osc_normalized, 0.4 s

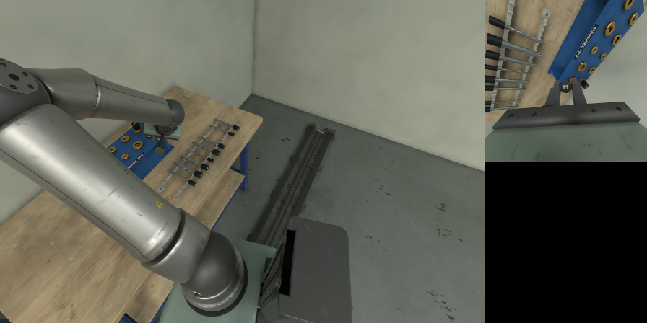R 372 -376 241, 54 -22 -81, 81 38 44, 21. Base. Camera -50 78 824, 14 -58 -80, -97 -24 0

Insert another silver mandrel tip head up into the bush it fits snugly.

[0.151, -0.127, 0.148, 0.333, 0.082, -0.301, 1.00, 0.000, 0.000, 0.000]
